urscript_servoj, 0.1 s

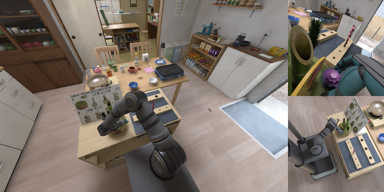R joints -10 58 38 106 97 -76 13, 428 167 113, 39 3 -92, 8 -100 0, 59, tips 13 4 105, 18 75 105, 4 75 105. Torso joints 596. Base. Camera 14 131 847, 63 -25 -73, -36 -93 0
servoj([-0.1764, 1.0076, 0.6718, 1.8565, 1.6850, -1.3275, 0.2195])
rq_move(69)
set_thumb([0.013, 0.004, 0.105])
set_index([0.018, 0.075, 0.105])
set_middle([0.004, 0.075, 0.105])
set_torso([0.596])
set_base([0.000, 0.000, 0.0000])

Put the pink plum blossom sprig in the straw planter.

servoj([-0.1757, 1.0053, 0.6728, 1.8595, 1.6858, -1.3277, 0.2203])
rq_move(65)
set_thumb([0.013, 0.003, 0.104])
set_index([0.018, 0.076, 0.105])
set_base([0.000, 0.000, -0.0001])
